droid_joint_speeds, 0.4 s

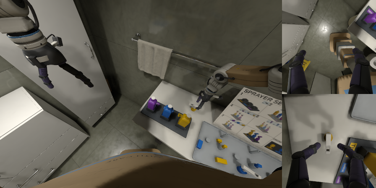R joints 85 38 -126 60 -53 15 -35, 440 -436 85, 0 1 -100, -89 46 0, 46, tips 0 -32 146, 0 31 147. L joints 146 31 -124 113 -71 42 -105, 342 256 426, 0 0 -100, 0 -100 0, 126, tips 0 75 146, 0 -74 147. Torso joints 624. Base. Camera 91 -4 686, 61 -2 -79, -3 -100 0

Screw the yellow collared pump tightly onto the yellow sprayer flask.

[-0.30, -0.20, -0.02, -0.41, 0.19, 0.10, -0.05, 0.63, 0.000, 0.000, 0.000, 0.000, 0.000, 0.000, 0.00, 0.00, 0.00, 0.00, 0.00, 0.00, 0.00, 0.00, 0.000, 0.000, 0.000, 0.000, 0.000, 0.000, 0.000, 0.000, 0.000, 0.000]
